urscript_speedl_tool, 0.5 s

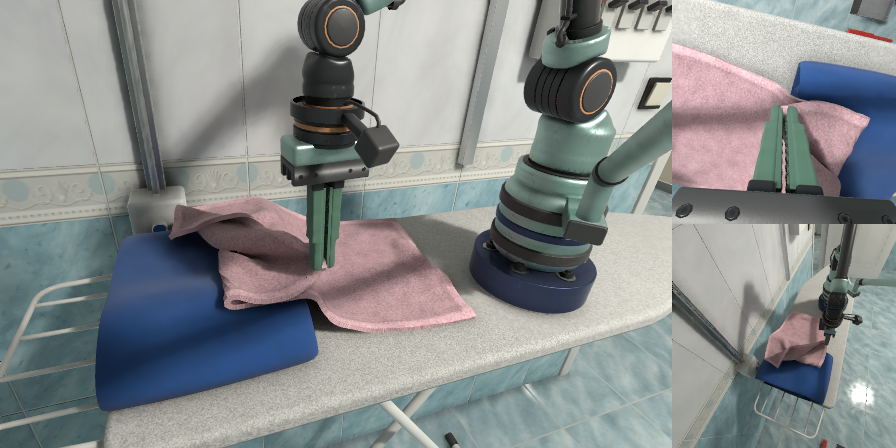R -4 243 374, 0 100 0, -90 0 -44, 3. Camera 1244, 2 47 88, 100 -5 0

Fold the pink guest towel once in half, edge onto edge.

speedl(in_tool([0.004, -0.094, 0.130, -0.01, 0.01, -0.10]), a=5)
rq_move(248)
